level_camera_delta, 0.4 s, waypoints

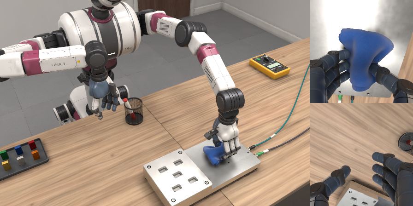R -191 713 850, 1 100 0, 42 0 91, 39, tips 0 -29 145, 23 28 147, 0 28 147, -23 27 147. L 244 851 783, 1 100 0, -51 1 86, 33, tips 0 23 143, 23 -27 146, 0 -28 146, -23 -27 146. Camera 920, -1 62 78, 100 1 0

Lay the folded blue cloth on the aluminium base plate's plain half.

R500500500t500501500i500500500m500500500r500500500 L500501500500500500535t500525503i500480502m500481502r500480502
